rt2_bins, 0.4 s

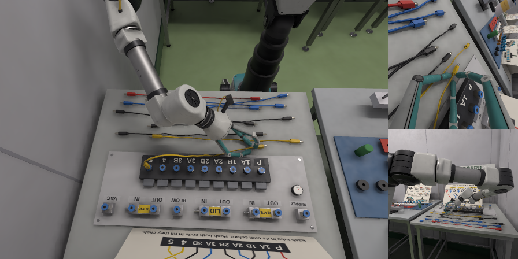R 526 -198 16, 16 71 -68, 92 15 36, 14, tips 0 -13 199, 12 7 199, -12 7 200. Base. Camera 762 -381 654, -43 0 -90, 3 100 -1

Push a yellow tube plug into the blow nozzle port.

0 128 128 124 128 128 128 250 128 134 127 124 126 128 133 125 128 128 128 128
